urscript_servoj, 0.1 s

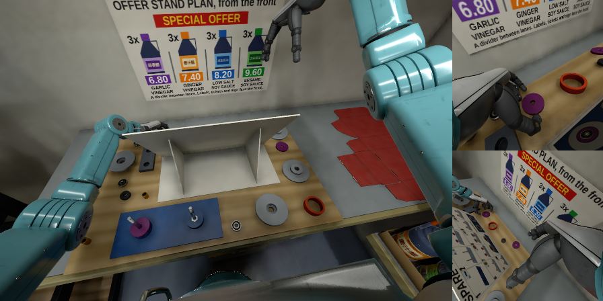R joints 94 23 -32 55 63 -111 9, 579 -232 361, -33 15 -93, 90 34 -26, 96, tips 15 -12 123, 21 106 124, 4 106 125. L joints 52 13 -20 55 50 -60 2, 650 147 29, -8 -47 -88, -99 17 0, 42, tips 15 -8 117, 15 -86 118, 6 -44 74. Torso joints 352. Base. Camera 130 -13 525, 65 -11 -75, -16 -99 0
servoj([1.6445, 0.4026, -0.5666, 0.9683, 1.0983, -1.9347, 0.1591]) # right
rq_move(0) # right
set_thumb([0.015, -0.012, 0.123]) # right
set_index([0.021, 0.106, 0.124]) # right
set_middle([0.004, 0.106, 0.125]) # right
servoj([0.9012, 0.2229, -0.3503, 0.9520, 0.8752, -1.0409, 0.0434]) # left
rq_move(144) # left
set_thumb([0.015, -0.008, 0.117]) # left
set_index([0.015, -0.086, 0.118]) # left
set_middle([0.006, -0.044, 0.074]) # left
set_torso([0.352])
set_base([0.000, 0.000, 0.0000])

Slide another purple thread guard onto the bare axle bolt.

servoj([0.8959, 0.2122, -0.3532, 0.9259, 0.8729, -1.0150, 0.0256]) # left
rq_move(146) # left
set_thumb([0.015, -0.009, 0.115]) # left
set_index([0.015, -0.084, 0.116]) # left
